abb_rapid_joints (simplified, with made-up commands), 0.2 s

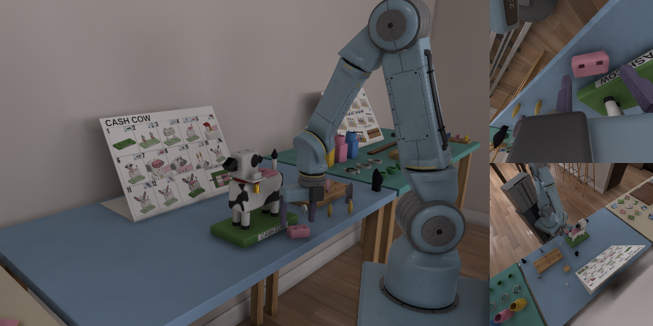R joints -13 10 -33 145 3 32 -162, 324 -84 49, 0 0 -100, 83 56 0, 65. Torso joints 405. Base. Camera 191 893 461, 29 -92 -27, -95 -31 2
MoveAbsJ [-12.8,9.7,-33.1,144.7,2.8,32.1,-161.9], v10, fine, tool0;
g_MoveTo 65.3;
Set_torso [404.7];
Set_base [0.0,0.0,0.0];

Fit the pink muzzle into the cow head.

MoveAbsJ [-10.7,12.0,-31.1,145.4,6.9,29.0,-164.6], v50, fine, tool0;
Set_base [0.0,-0.1,0.0];
